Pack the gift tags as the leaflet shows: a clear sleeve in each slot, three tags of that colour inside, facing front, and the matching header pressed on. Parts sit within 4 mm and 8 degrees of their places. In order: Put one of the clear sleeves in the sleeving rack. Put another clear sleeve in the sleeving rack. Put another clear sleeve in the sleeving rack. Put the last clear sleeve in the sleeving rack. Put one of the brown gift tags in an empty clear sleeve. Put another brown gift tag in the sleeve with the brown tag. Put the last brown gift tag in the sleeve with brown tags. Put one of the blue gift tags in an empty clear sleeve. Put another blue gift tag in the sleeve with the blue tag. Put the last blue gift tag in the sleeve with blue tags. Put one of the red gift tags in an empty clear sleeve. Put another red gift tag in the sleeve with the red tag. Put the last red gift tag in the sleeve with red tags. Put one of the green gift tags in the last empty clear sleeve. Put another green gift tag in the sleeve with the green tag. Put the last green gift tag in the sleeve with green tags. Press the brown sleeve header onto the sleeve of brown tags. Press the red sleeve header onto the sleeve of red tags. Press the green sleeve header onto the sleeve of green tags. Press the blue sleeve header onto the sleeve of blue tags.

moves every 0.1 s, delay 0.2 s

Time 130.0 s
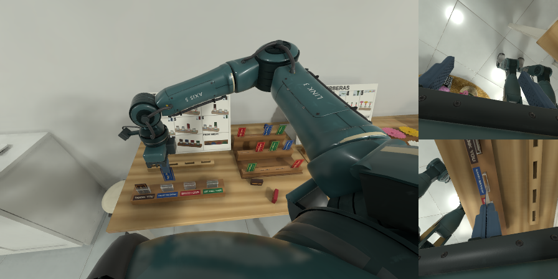C542 R464591317502600499491501600000e536518334 L378578255500600501588499548110e373536181 E472542

R494505500
hold
R500500500
hold
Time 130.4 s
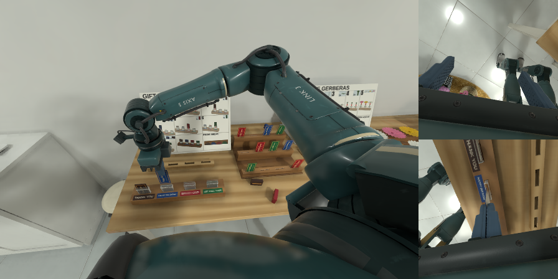C542 R461593317501600499491501600000e532520334 L378578255500600501588499548110e373536181 E472542

hold
R500501500
R500502500
R500503500
hold
R500501500
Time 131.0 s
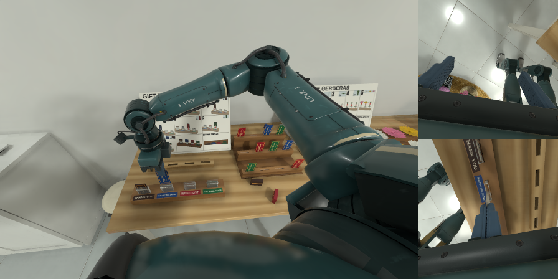C542 R461594317501600499491501600000e531521334 L378578255500600501588499548110e373536181 E472542

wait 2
R499501500
R498502499
R498503499
R499503500
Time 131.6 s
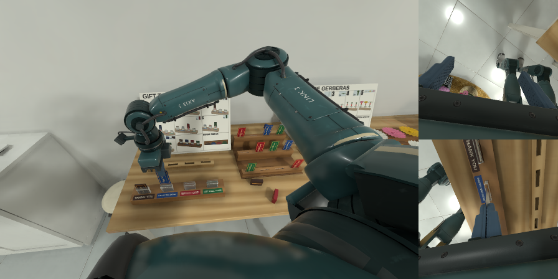C542 R461594317501600499491501600000e531521334 L378578255500600501588499548110e373536181 E472542

R500503500
R501504500
R501504500
R500503500
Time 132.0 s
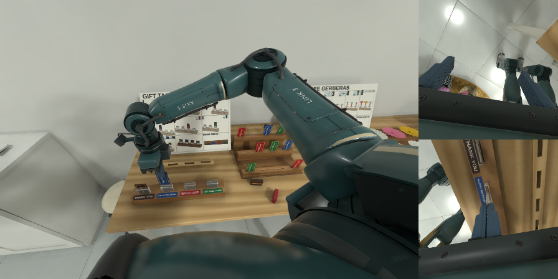C542 R460596317501600499491501600000e531522334 L378578255500600501588499548110e373536181 E472542

R500502500
hold
hold
hold
